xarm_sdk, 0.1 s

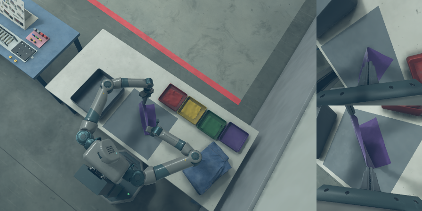R 454 -62 919, 5 34 -94, 31 -90 -31, 1. L 640 131 918, -34 -6 -94, 91 -27 -31, 2. Base. Camera 30 -341 2976, 30 16 -94, 58 -81 5
right.set_servo_cartesian([454.4, -62.2, 919.5, -161.5, -8.6, 16.4])
right.set_gripper_position(8)
left.set_servo_cartesian([640.0, 130.6, 917.9, -161.7, 8.5, 76.0])
left.set_gripper_position(12)
base.move(0.0, 0.0, 0.0)

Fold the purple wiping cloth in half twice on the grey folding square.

right.set_servo_cartesian([434.5, -44.7, 929.7, -162.9, -11.8, 23.2])
right.set_gripper_position(0)
left.set_servo_cartesian([621.9, 150.2, 928.9, -163.0, 11.9, 69.3])
left.set_gripper_position(18)
base.move(0.1, -0.1, 0.0)
